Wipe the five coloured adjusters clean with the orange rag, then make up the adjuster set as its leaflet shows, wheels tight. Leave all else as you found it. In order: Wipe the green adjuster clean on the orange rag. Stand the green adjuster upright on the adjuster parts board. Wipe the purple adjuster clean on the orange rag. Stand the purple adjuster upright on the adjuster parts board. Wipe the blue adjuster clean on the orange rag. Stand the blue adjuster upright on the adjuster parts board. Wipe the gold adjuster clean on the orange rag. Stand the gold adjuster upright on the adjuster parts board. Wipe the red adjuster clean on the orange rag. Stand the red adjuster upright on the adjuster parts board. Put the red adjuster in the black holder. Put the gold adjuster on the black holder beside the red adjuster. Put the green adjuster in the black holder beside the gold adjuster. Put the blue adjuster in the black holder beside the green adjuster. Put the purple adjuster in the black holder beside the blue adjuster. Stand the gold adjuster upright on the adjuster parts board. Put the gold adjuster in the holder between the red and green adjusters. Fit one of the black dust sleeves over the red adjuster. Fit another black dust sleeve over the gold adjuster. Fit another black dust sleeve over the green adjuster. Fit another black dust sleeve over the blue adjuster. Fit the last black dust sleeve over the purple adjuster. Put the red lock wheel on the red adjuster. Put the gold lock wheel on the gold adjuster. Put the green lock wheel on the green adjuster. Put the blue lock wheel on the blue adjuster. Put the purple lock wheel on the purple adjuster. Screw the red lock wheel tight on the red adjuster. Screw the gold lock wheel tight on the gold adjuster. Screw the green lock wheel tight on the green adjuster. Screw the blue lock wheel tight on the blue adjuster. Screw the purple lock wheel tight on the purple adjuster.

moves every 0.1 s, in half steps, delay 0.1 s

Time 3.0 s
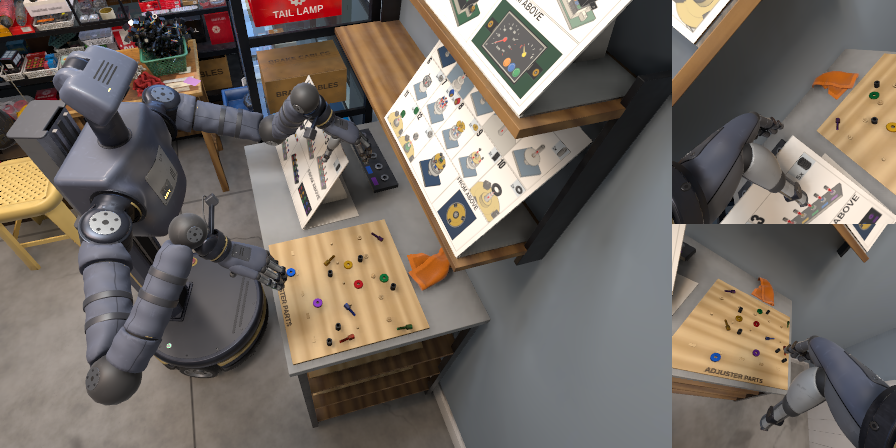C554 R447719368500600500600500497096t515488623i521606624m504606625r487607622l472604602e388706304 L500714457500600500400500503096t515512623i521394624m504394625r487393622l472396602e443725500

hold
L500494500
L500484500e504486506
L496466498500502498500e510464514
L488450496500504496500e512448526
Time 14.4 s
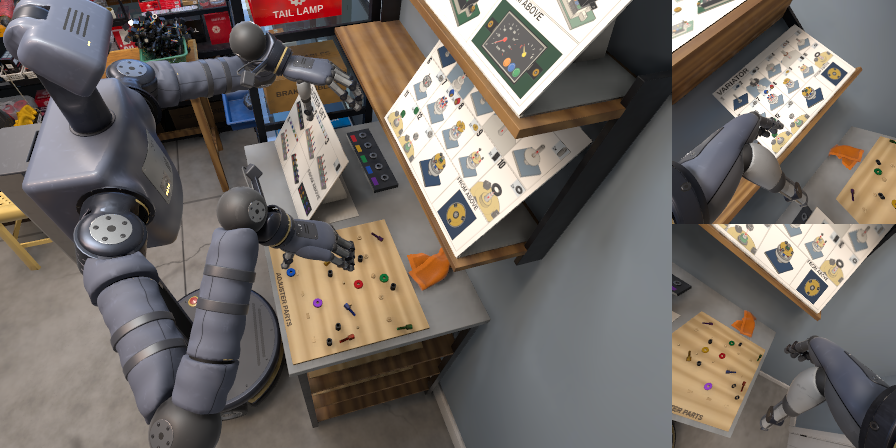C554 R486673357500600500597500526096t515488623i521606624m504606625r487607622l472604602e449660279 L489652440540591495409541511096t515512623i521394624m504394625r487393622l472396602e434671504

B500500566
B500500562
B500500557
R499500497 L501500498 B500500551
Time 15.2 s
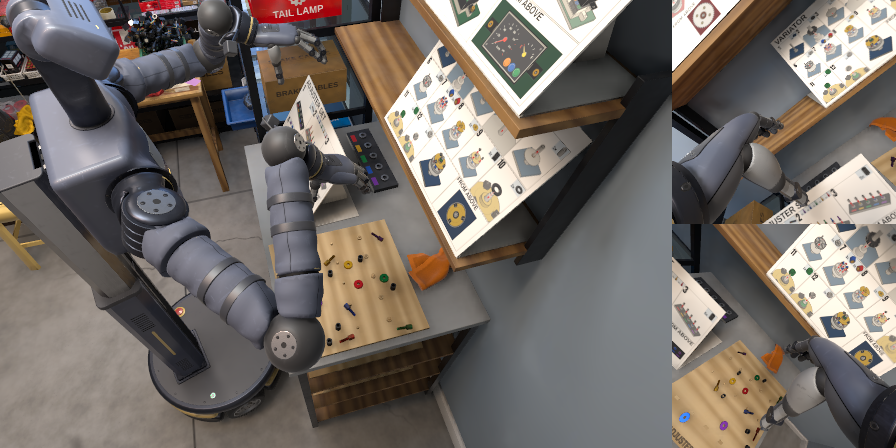C554 R492673394500600500584500554096t515488623i521606624m504606625r487607622l472604602e480660309 L470652474540591507410541483096t515512623i521394624m504394625r487393622l472396602e398671519

B500500521
L501500498 B500500515
R501500496 B500500508
hold
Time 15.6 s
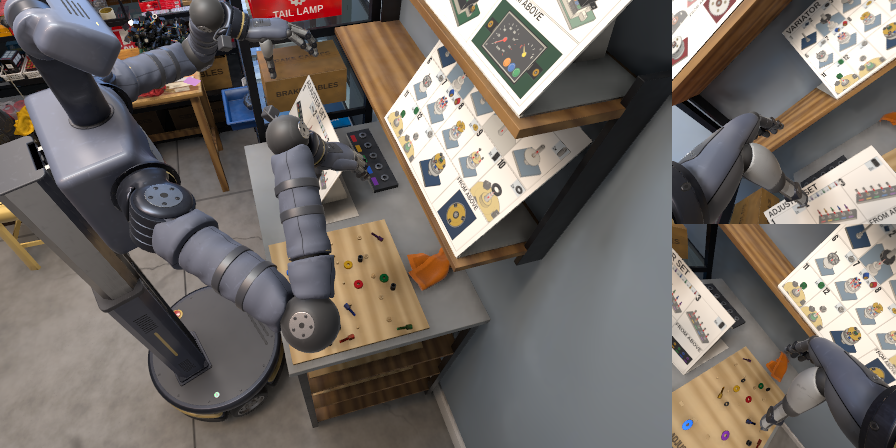C554 R492673400500600500581500558096t515488623i521606624m504606625r487607622l472604602e484660314 L466652479540591509411541478096t515512623i521394624m504394625r487393622l472396602e392671520

hold
hold
hold
hold
E493501
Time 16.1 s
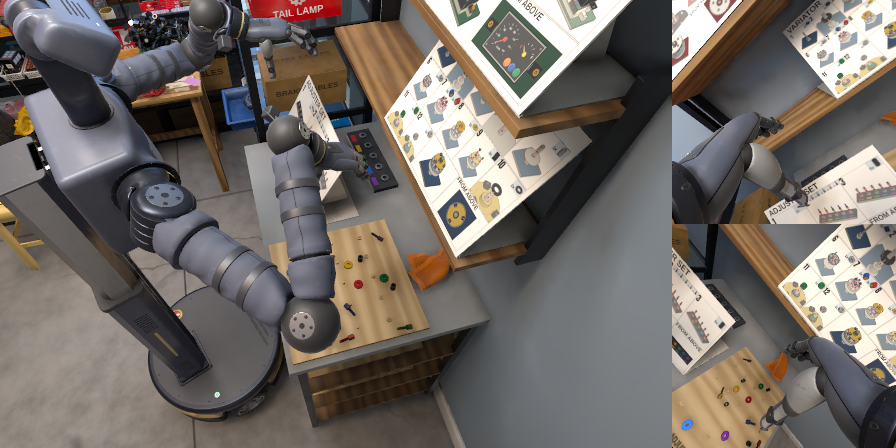C554 R492673400500600500581500558096t515488623i521606624m504606625r487607622l472604602e484660314 L466652479540591509411541478096t515512623i521394624m504394625r487393622l472396602e393671520

E471505
E438511
E405516
E384520
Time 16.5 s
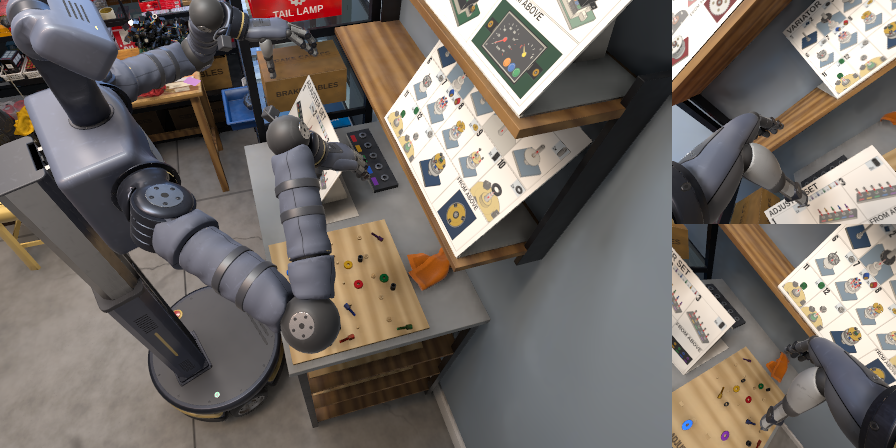C554 R492673400500600500581500558096t515488623i521606624m504606625r487607622l472604602e484660313 L466652479540591509411541478096t515512623i521394624m504394625r487393622l472396602e393671520

E381521
E398518
E430512
hold
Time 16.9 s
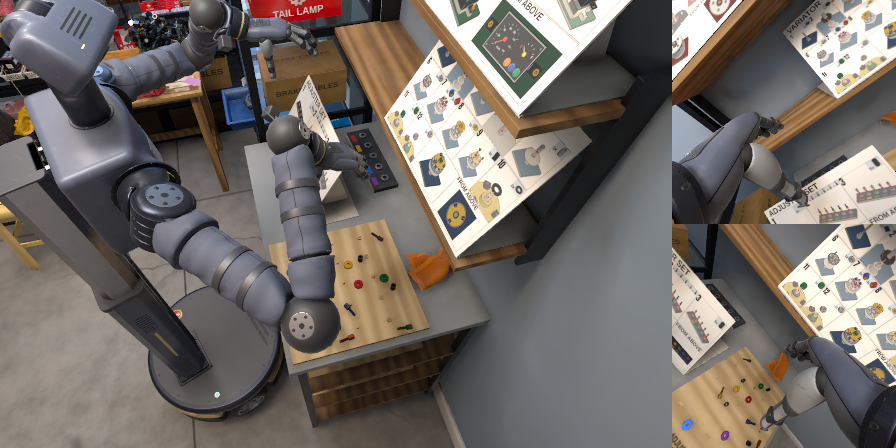C554 R492673400500600500581500558096t515488623i521606624m504606625r487607622l472604602e484660313 L466652479540591509411541478096t515512623i521394624m504394625r487393622l472396602e393671520

hold
hold
hold
hold
hold
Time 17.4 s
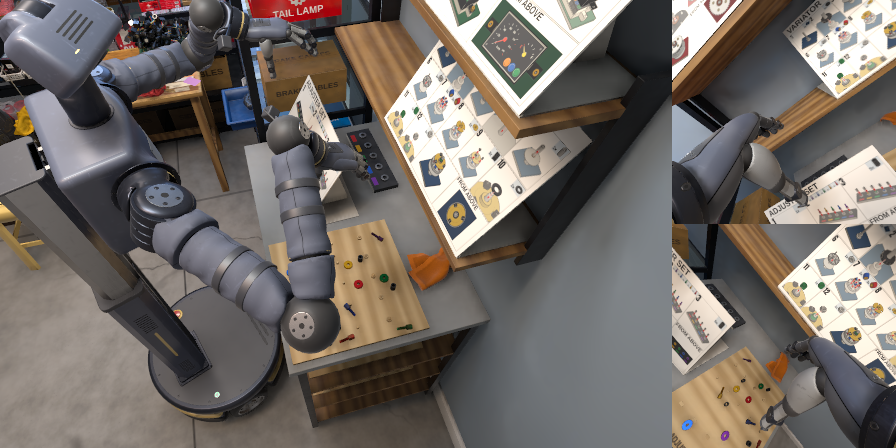C554 R492673400500600500581500558096t515488623i521606624m504606625r487607622l472604602e484660313 L466652479540591509411541478096t515512623i521394624m504394625r487393622l472396602e393671520

hold
R500500500
R504504500500502500500
R510512501502506502500
R516520501502510502500e498516500
R520528501502514504500e498522502
R524536503504516504500e496526500
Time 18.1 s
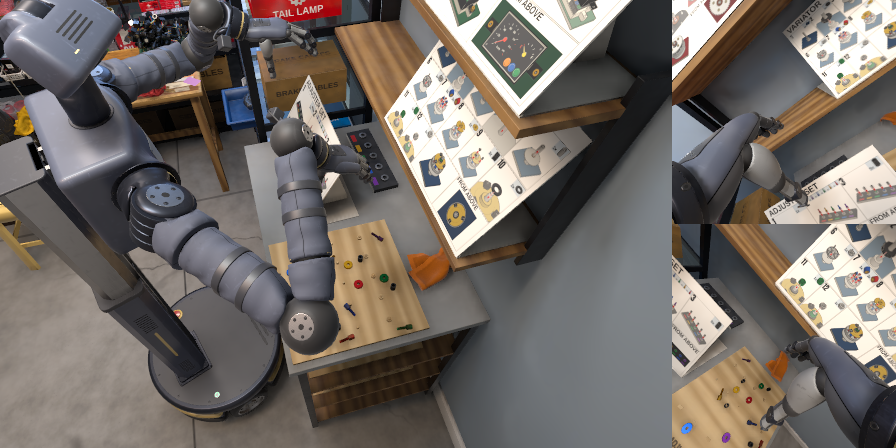C554 R495676400499600501584500554096t515488623i521606624m504606625r487607622l472604602e484663313 L466652479540591509411541478096t515512623i521394624m504394625r487393622l472396602e393671520

R530542500504520504500e494530498
R532550496504522504500e490534497
R534558492504526504500e485536491
R535566486502528504500e483540489
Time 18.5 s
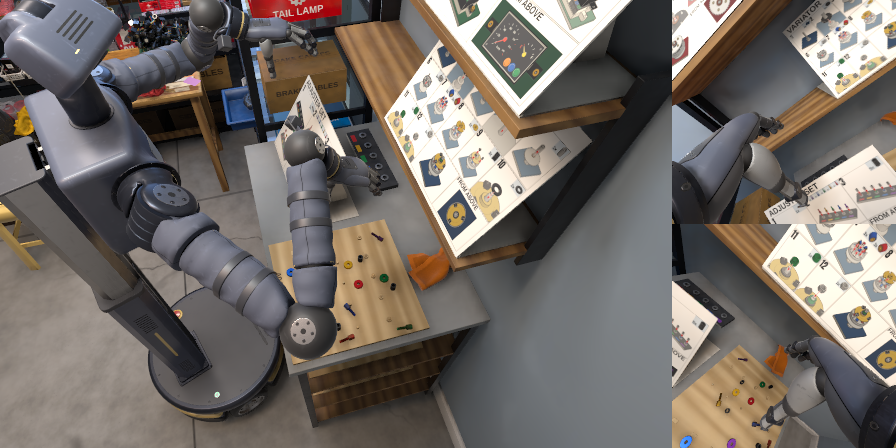C554 R501686400496600505591502540096t515488623i521606624m504606625r487607622l472604602e481669312 L466652479540591509411541478096t515512623i521394624m504394625r487393622l472396602e392671520

R535570480500530502500e481540487
R533574476500530502500e479538487
R530576470500530500500e475536485
R526578464498528500500e471536484
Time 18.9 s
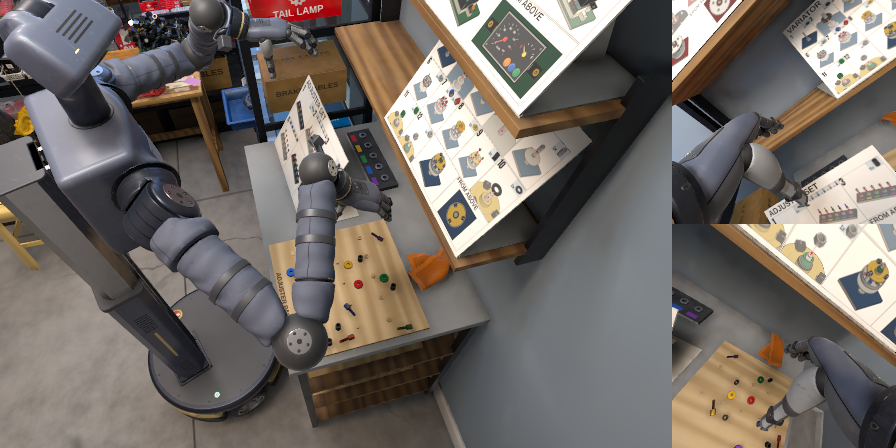C554 R508701396494600507598504520096t515488623i521606624m504606625r487607622l472604602e477677310 L466652479540591509411541478096t515512623i521394624m504394625r487393622l472396602e393671520

R522576461496528498500e471530484
R517572457496526498500e471526484
R511566455494524496500e471524482
R507560455494522496500e473520484
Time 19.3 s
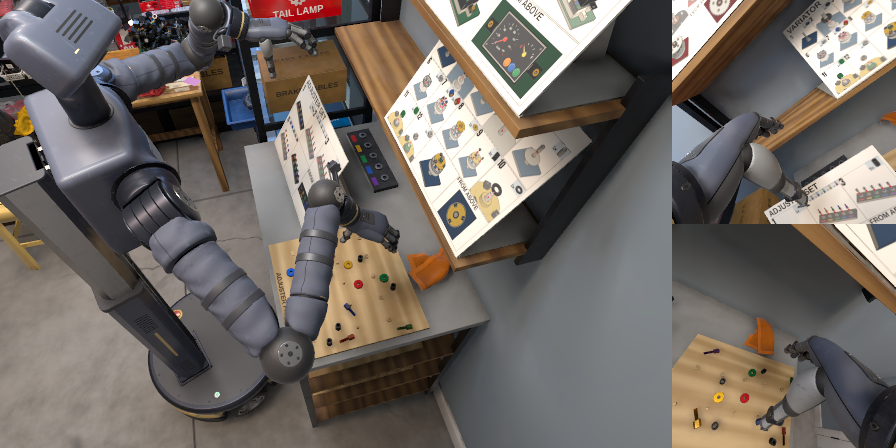C554 R513717387496600505600504500096t515488623i521606624m504606625r487607622l472604602e470683306 L466652479540591509411541478096t515512623i521394624m504394625r487393622l472396602e393671520

R506552460494518496500e475516485
R504544464494514496500e477514487
R502534470496512496500e481510489
R501526476496510498500e488506493
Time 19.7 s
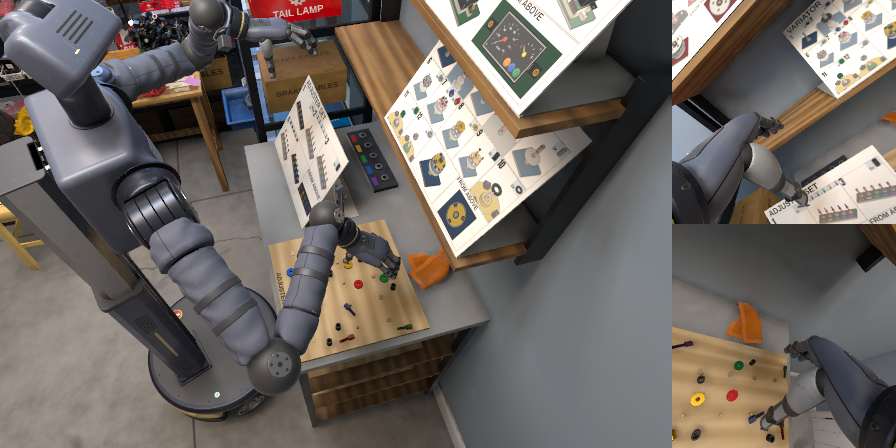C554 R514728378499600501599501487096t515488623i521606624m504606625r487607622l472604602e466686303 L466652479540591509411541478096t515512623i521394624m504394625r487393622l472396602e393671520

R501516486e492504496
R500506494
hold
hold
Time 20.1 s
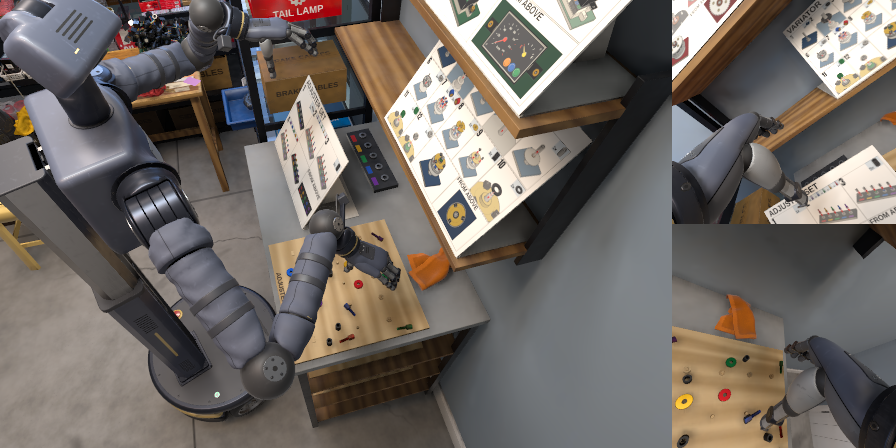C554 R514731376500600500599500484096t515488623i521606624m504606625r487607622l472604602e464686302 L466652479540591509411541478096t515512623i521394624m504394625r487393622l472396602e392671520

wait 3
Ri499500500m500490500r500497501
Ri497500500m500466493r500476499l501488505
R500500500i495500500m501445471r501442481l505457504
Ri495500500m502451457r502440455l507437480
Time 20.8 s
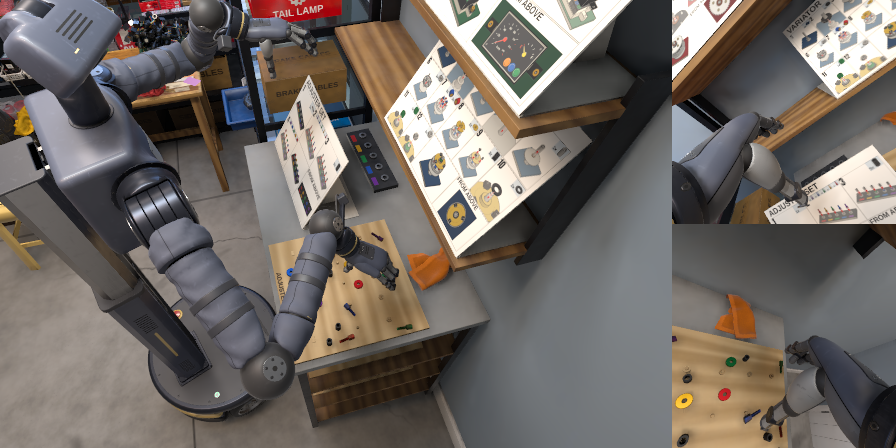C554 R514731376500600500599500484085t515488623i518605624m504570616r487577620l474588608e464686302 L466652479540591509411541478096t515512623i521394624m504394625r487393622l472396602e392671520

Rm502473462r502462451l505450456
Rm501492480l503478458
Rm500498493r501499489
Rm500500495r501500497
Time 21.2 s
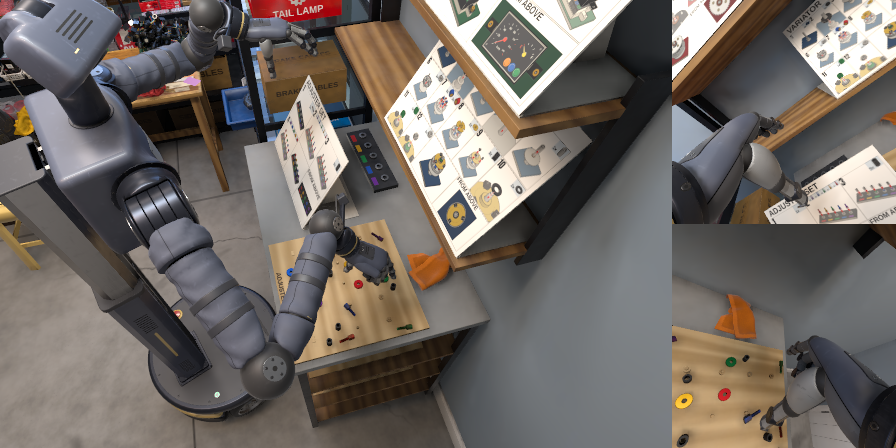C554 R514731376500600500599500484071t515488623i515605624m506543579r490539571l479538564e464686302 L466652479540591509411541478096t515512623i521394624m504394625r487393622l472396602e392671520

Rm500500496r501500498l501500498
Rt500508502i500486502r500501495l500501496
R500498500500502500500t500512501i500483498l500501497
R502502496502506500500t500512501i500485496
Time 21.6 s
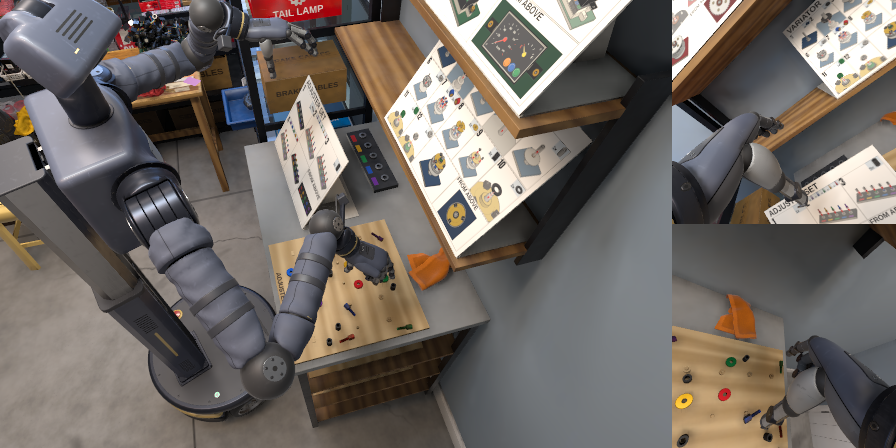C554 R514730376500600500599500483058t515495625i515593625m506543575r490540567l479539560e465686302 L466652479540591509411541478096t515512623i521394624m504394625r487393622l472396602e392671520

R507510492504512500500t500510498i500488486
R515524485508524498500t500509493i501488485
R525538478514538495500t500512486i501489489
R532548472518550493500t500511484i501490495
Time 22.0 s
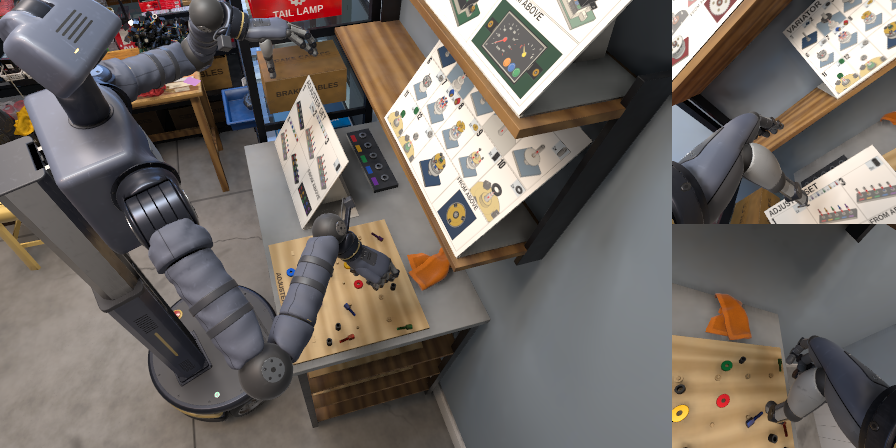C554 R518735373502600506594500467036t516509618i516576609m506543575r490540566l479539560e462690303 L466652479540591509411541478096t515512623i521394624m504394625r487393622l472396602e392671520

R536556466519558489500t501511488i501491499
R538560464519562485500t501511495i501495500
R538560464519562483500t501510498i500495500e476556530
R538558466517562481500t501510500i501495500e480554535
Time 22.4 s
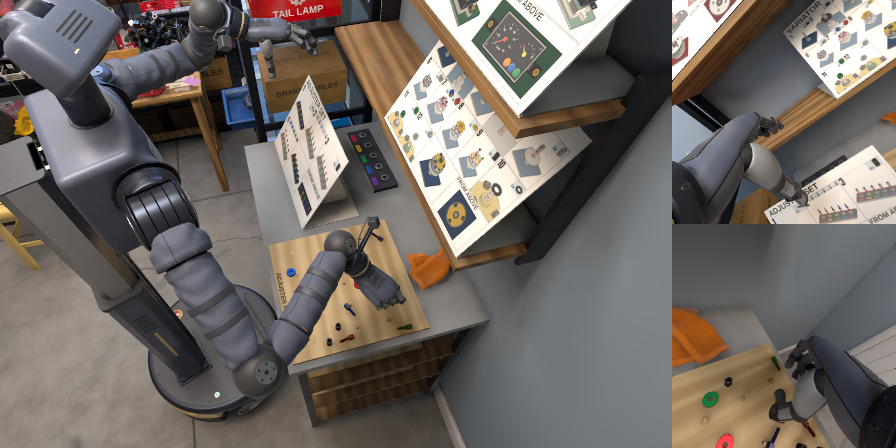C554 R526748366516597517571500430018t517523607i517568608m506543575r490540566l479539560e456702307 L466652479540591509411541478096t515512623i521394624m504394625r487393622l472396602e393671520

R540558464515564481500t501507500
R538554466511560479500t500498500i501496499m500500499l500500499
R534550470507554480500t500504497i501490495m500500497r500500498l500500498
R529540478505544484500t500501500i499500500m500501500r500499500l501500500
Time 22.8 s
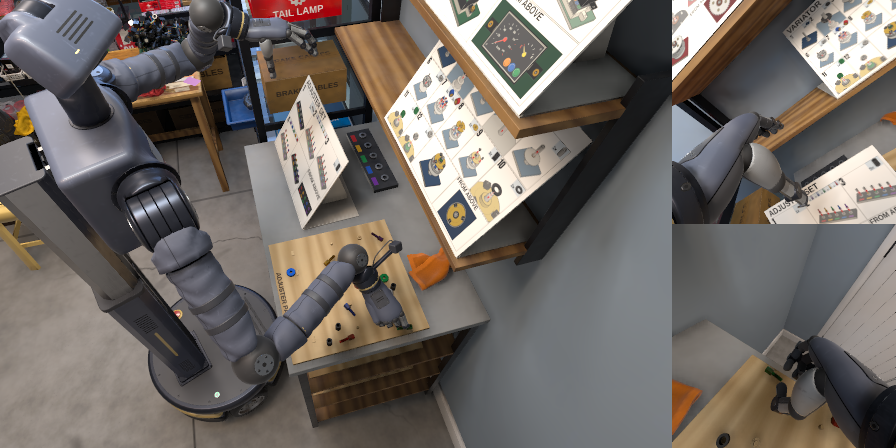C554 R535759359537592514534500406010t517527606i518561606m506543573r490540565l479539559e453713317 L466652479540591509411541478096t515512623i521394624m504394625r487393622l472396602e393671520

R521530485503532488500t500503500i499502501m500500501r500500501l500500501
R511518491502520492500l500500501
R504510496
R502504498500502498500
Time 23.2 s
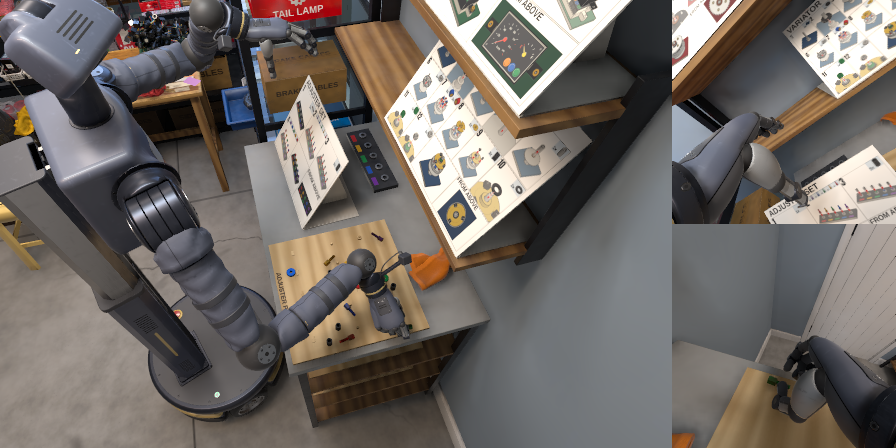C554 R539764356544589508518500402008t517530606i518563607m506543574r490540566l479539560e453717323 L466652479540591509411541478096t515512623i521394624m504394625r487393622l472396602e393671520

hold
hold
hold
R500506500
R500514498
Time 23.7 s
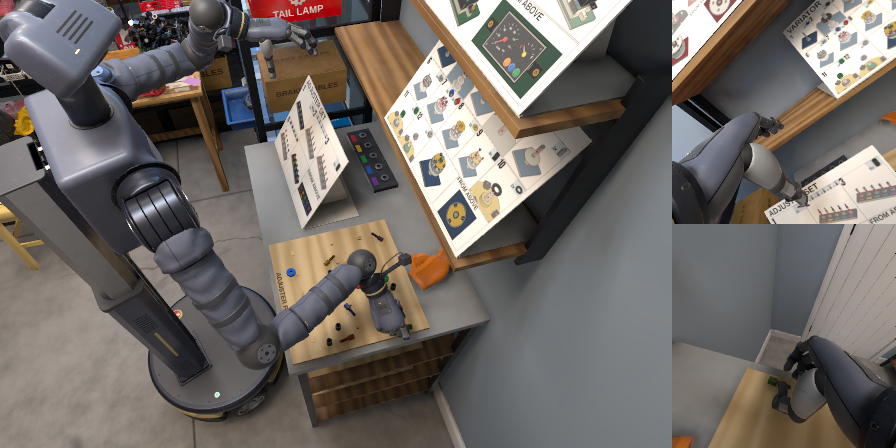C554 R539764356545589508518500402008t517530606i518563607m506543574r490540566l479539560e453717323 L466652479540591509411541478096t515512623i521394624m504394625r487393622l472396602e393671520

R500524498500502500500e500502504
R500532500e500504508
R500532500e499506510
R498528500e496506508
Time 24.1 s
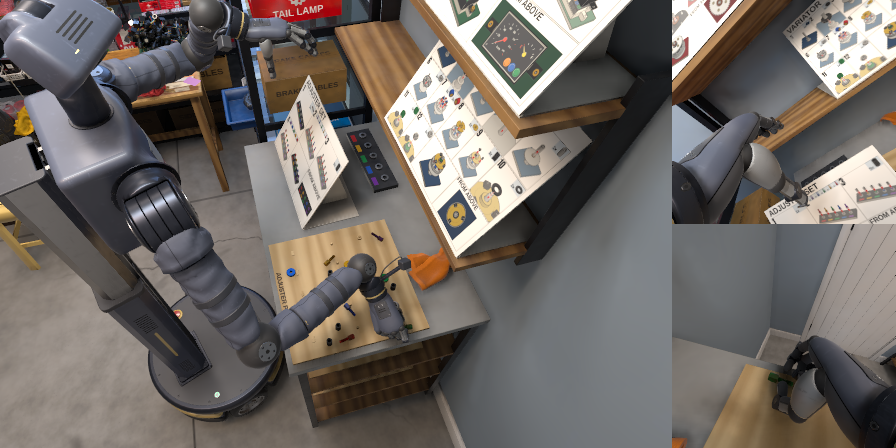C554 R539770356545589508517500402008t517530606i518563607m506543574r490540566l479539560e452718325 L466652479540591509411541478096t515512623i521394624m504394625r487393622l472396602e393671520

R498518500
R500510500
hold
hold
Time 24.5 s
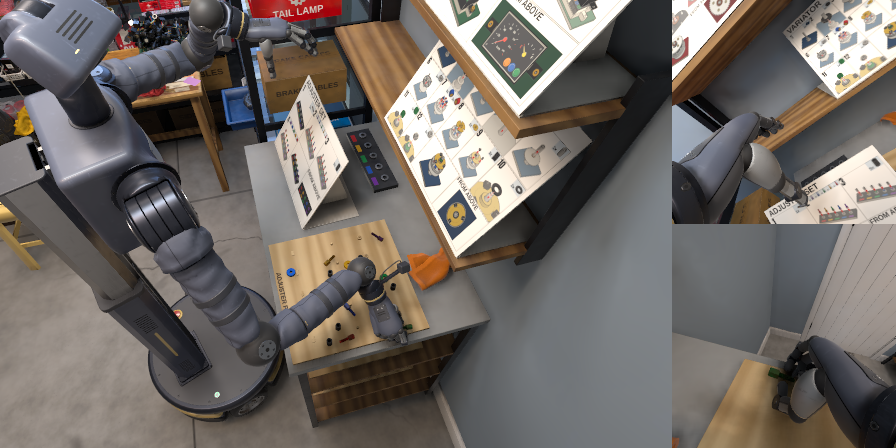C554 R539773356545589508518500402008t517530606i518563607m506543574r490540566l479539560e452718326 L466652479540591509411541478096t515512623i521394624m504394625r487393622l472396602e393671520

hold
Rt500505500i500495500
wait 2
Ri500495500
Rt500501500i500495500
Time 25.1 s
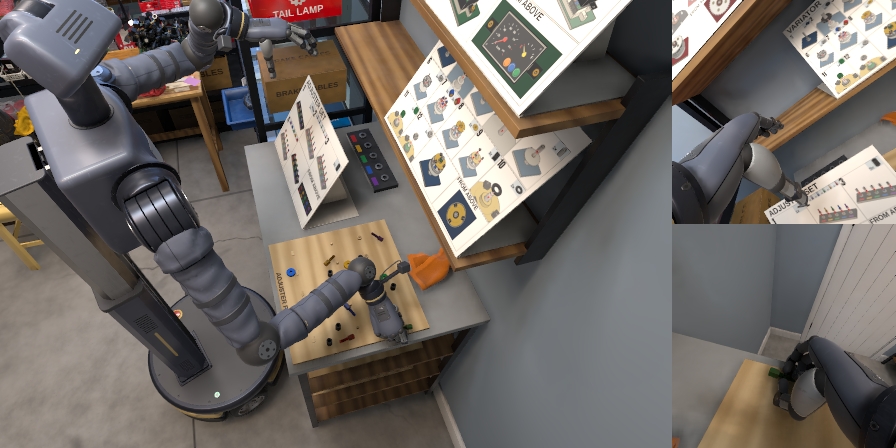C554 R539773356545589508518500402001t517535606i518559608m506543574r490540566l479539560e452718326 L466652479540591509411541478096t515512623i521394624m504394625r487393622l472396602e393671520

Rt500501500i500495500
Rt501502500i501495500
Rt500499499i500499499
Rt501502498i501497497m500500498r500500498l500500498
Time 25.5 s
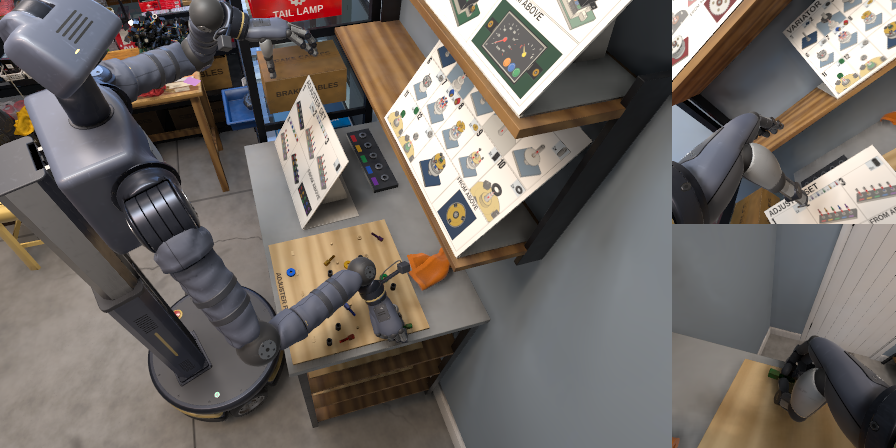C554 R539773356545589508518500402000t517536607i519554609m506543574r490540566l479539560e452718326 L466652479540591509411541478096t515512623i521394624m504394625r487393622l472396602e393671520

Rm500500497r500500497l501500497
Rt501504499m500500497r500500497
Rt500503499i500497499m500500497r500500497l501501497
Rm500500497r500500497
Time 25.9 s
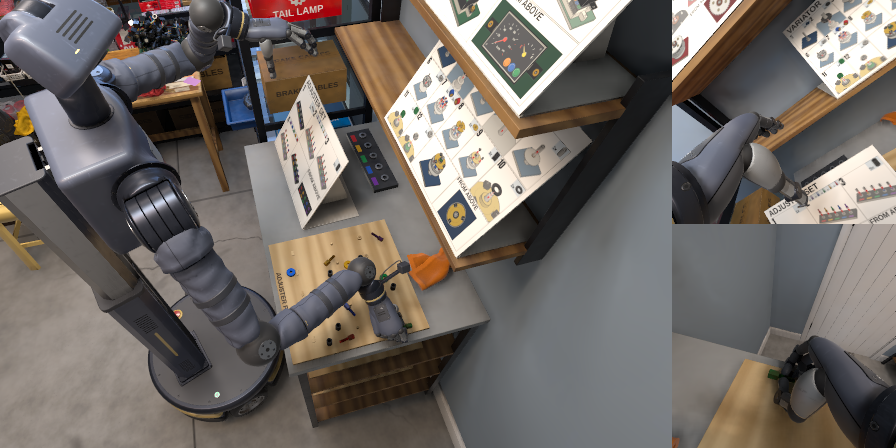C554 R539773356545589508518500402000t518536606i519554607m506543571r490540563l479539557e452718326 L466652479540591509411541478096t515512623i521394624m504394625r487393622l472396602e393671520

Rt500503499m500500497r500500497l500500498
Rm500500497r500500497l500500498
R500498500m500500497l500500498
R498494500
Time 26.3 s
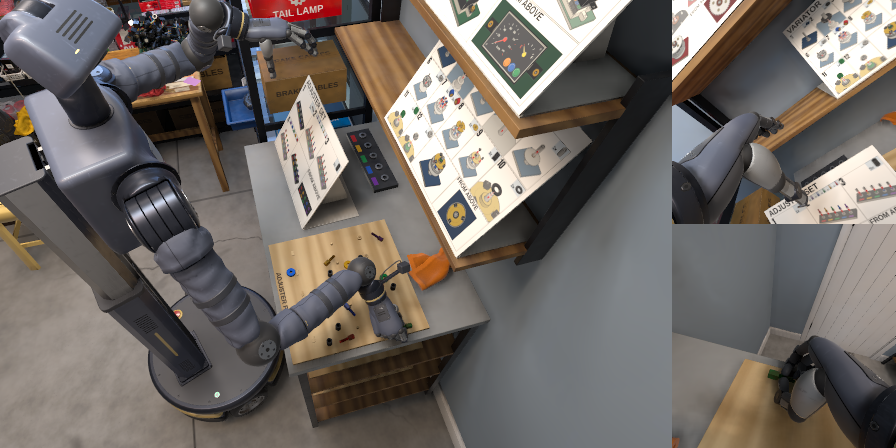C554 R539773356545589508518500402000t517536606i519554607m506543567r490540560l479540554e452718326 L466652479540591509411541478096t515512623i521394624m504394625r487393622l472396602e393671520

R500484502m500501498r500501499l500501499
R504472508500498502500
R512462525500494502500
R521458547500490502500t501504498r499501499
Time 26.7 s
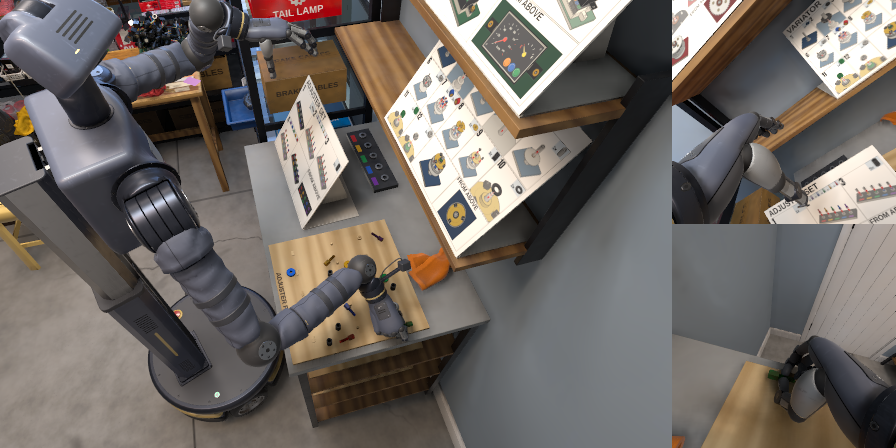C554 R540769357544589508519500402000t517536606i519554607m506544565r491541559l479541553e454717326 L466652479540591509411541478096t515512623i521394624m504394625r487393622l472396602e393671520

R532464570498484504500
R542476590498480506500e548494557
R548488601498476506500
R551496607498474508500
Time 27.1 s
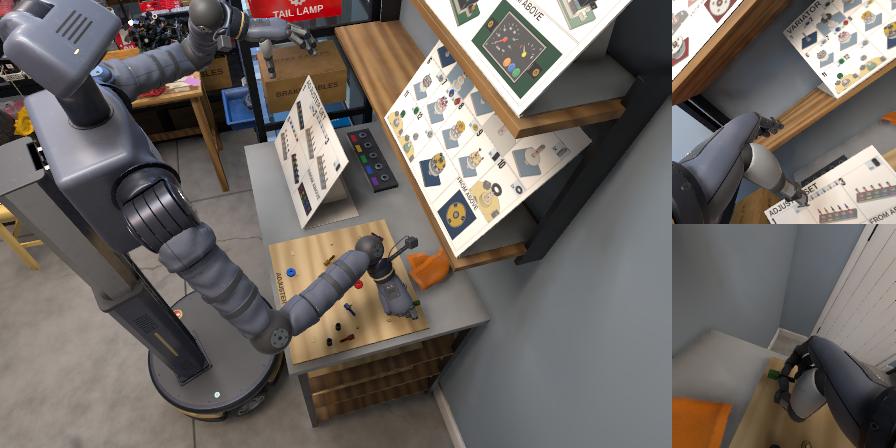C554 R547762373540591513531500405000t518536606i519554607m506544565r490542558l478541553e463717337 L466652479540591509411541478096t515512623i521394624m504394625r487393622l472396602e393671520

R548504605496476506500
R544512598496478506500
R535518578498482504500
R523520553500488502500
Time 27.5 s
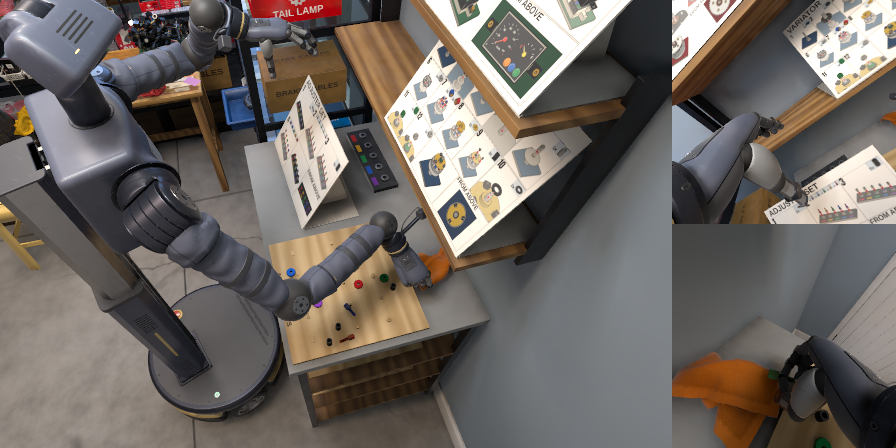C554 R557764395532593517546500411000t518536606i519554607m506544565r490542558l478541553e470714355 L466652479540591509411541478096t515512623i521394624m504394625r487393622l472396602e393671520

R514520529500492500500
R507514512500496500500
R502508504
hold
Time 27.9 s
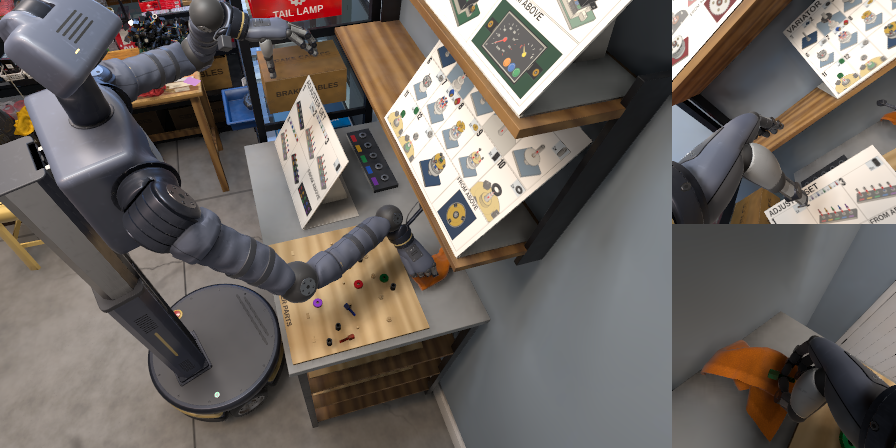C554 R559768400531594518551500414000t518536606i519554607m506544565r490542558l478541553e471713360 L466652479540591509411541478096t515512623i521394624m504394625r487393622l472396602e393671520

hold
hold
R500510498
R500522498
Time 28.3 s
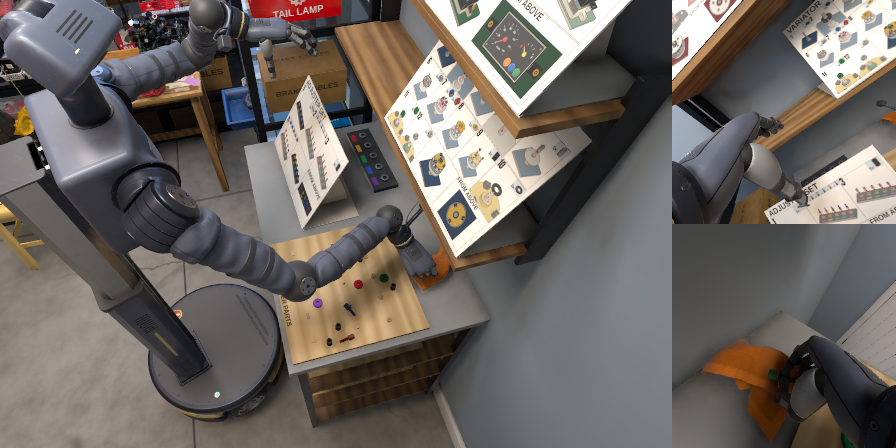C554 R559769401531593518551500414000t518536606i519554607m506544565r490542558l478541553e471714360 L466652479540591509411541478096t515512623i521394624m504394625r487393622l472396602e393671520

R500524498
R500520500
R500516500
R502512498
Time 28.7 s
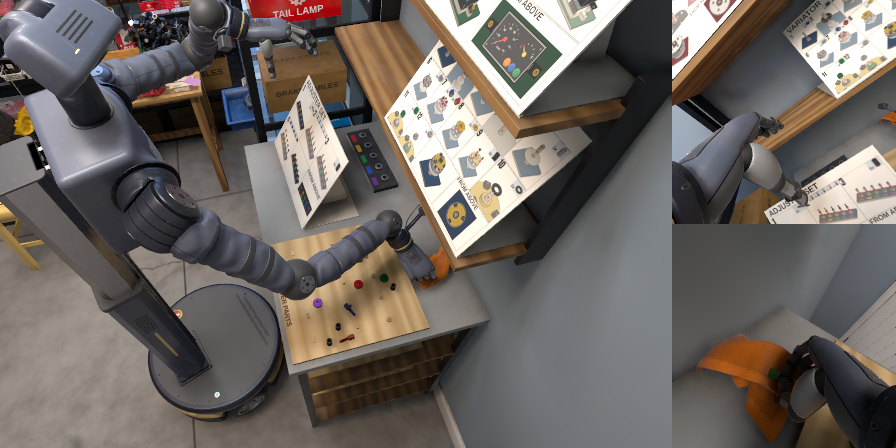C554 R559773400531593518551500414000t518537605i519554607m506544565r490542558l478541553e471714362 L466652479540591509411541478096t515512623i521394624m504394625r487393622l472396602e393671520

R509508485
R515506475
R504504492e506496494
R489504519
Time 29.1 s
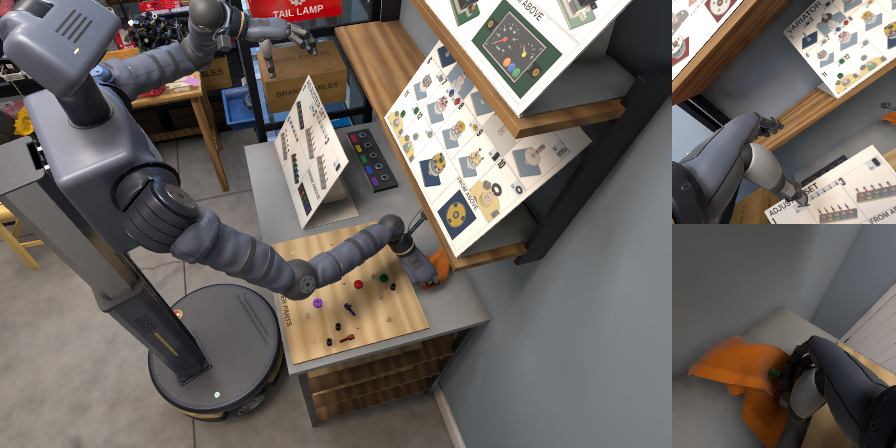C554 R561774398531593518551500414000t518537605i519554607m506544565r490542558l478541553e472713361 L466652479540591509411541478096t515512623i521394624m504394625r487393622l472396602e393671520

R478502537
R478502539
R493504512
R511504481
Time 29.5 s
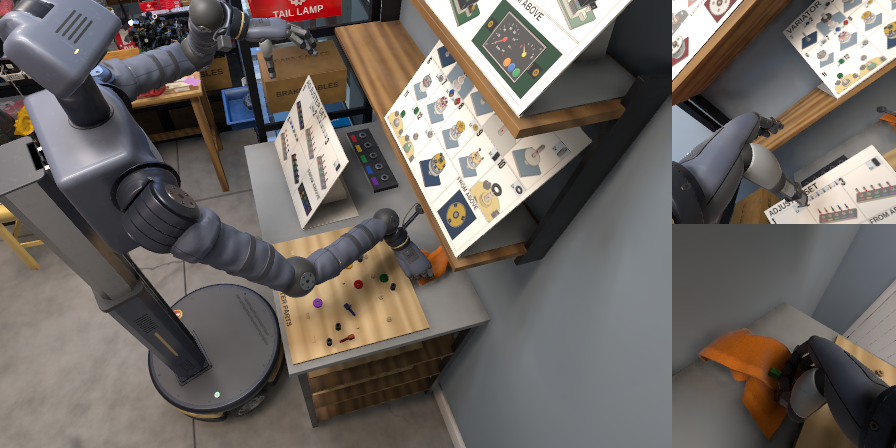C554 R558774403531593518551500414000t518537605i519554607m506544565r490542558l478541553e471714363 L466652479540591509411541478096t515512623i521394624m504394625r487393622l472396602e393671520

R520504463
R520502463
R505502490
R489502521
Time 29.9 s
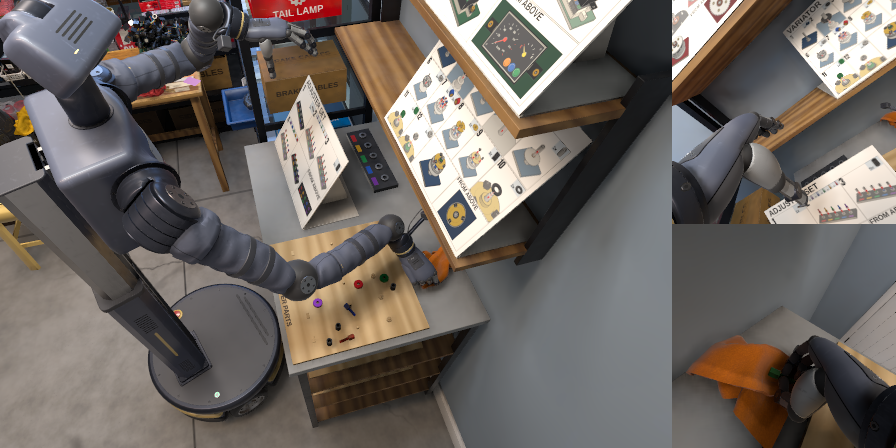C554 R561774398531593518551500414000t518537605i519554607m506544565r490542558l478541553e472713361 L466652478540591509411541478096t515512623i521394624m504394625r487393622l472396602e393671520

R478502537
R478502537
R494504508
R511502479
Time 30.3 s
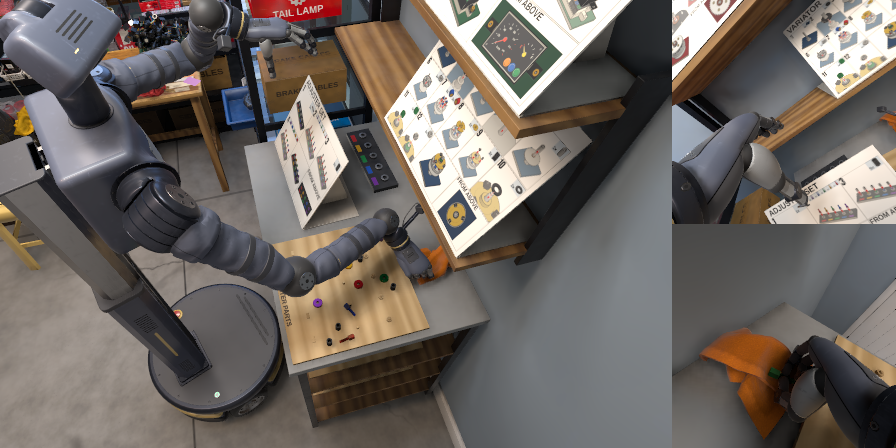C554 R558774403531593518551500414000t518537605i519554607m506544565r490542558l478541553e470714364 L466652479540591509411541478096t515512623i521394624m504394625r487393622l472396602e393671520

R522502463
R520502465
R506502492
R487502521e500500506
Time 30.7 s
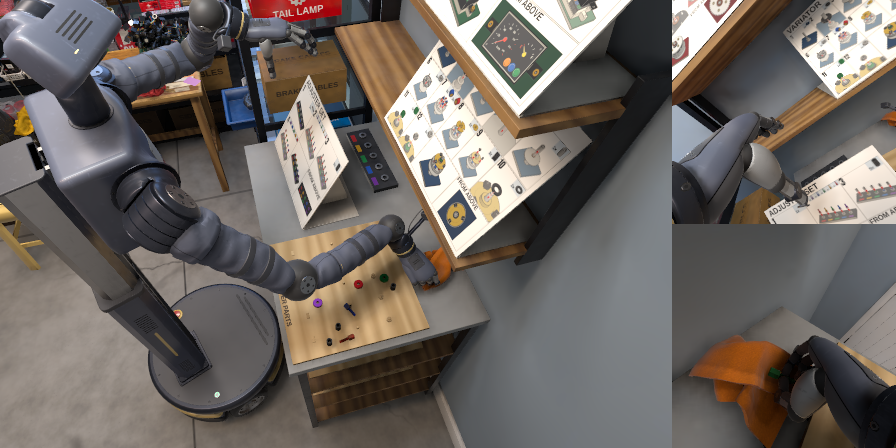C554 R561774397531593518551500414000t518537605i519554607m506544565r490542558l478541553e471714361 L466652479540591509411541478096t515512623i521394624m504394625r487393622l472396602e393671520

R476502538
R478502537
R495502512
R511502485
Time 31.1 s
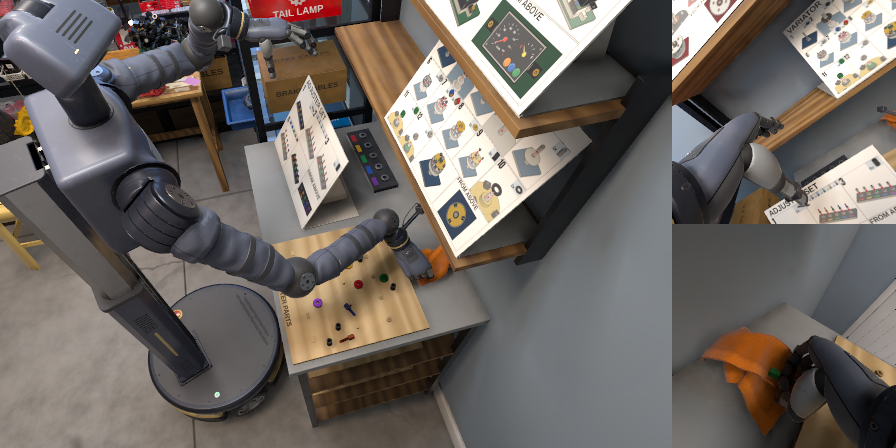C554 R558774403531593518551500414000t518537605i519554607m506544565r490542558l478541553e471714363 L466652479540591509411541478096t515512623i521394624m504394625r487393622l472396602e393671520

R513502479
hold
hold
R500502500
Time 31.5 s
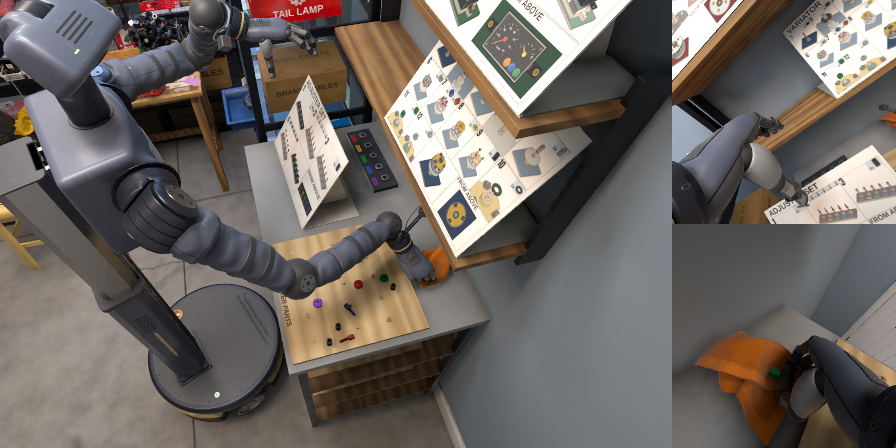C554 R560774400531593518551500414000t518537605i519554607m506544565r490542558l478541553e471714362 L466652479540591509411541478096t515512623i521394624m504394625r487393622l472396602e393671520

hold
R504504494
R511506479
R513506477
